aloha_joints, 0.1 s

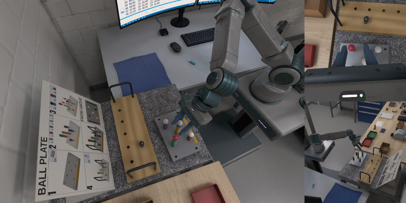R joints 56 53 90 114 95 -55 62, 616 38 1080, 55 5 -83, 8 -100 -1, 38. Torso joints 550. Camera 793 221 1643, -20 -49 -85, -92 40 -2
[0.980, 0.917, 1.566, 1.983, 1.657, -0.967, 1.075, 0.35, 0.550]

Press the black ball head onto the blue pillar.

[0.896, 0.986, 1.465, 1.880, 1.581, -0.957, 1.064, 0.35, 0.548]
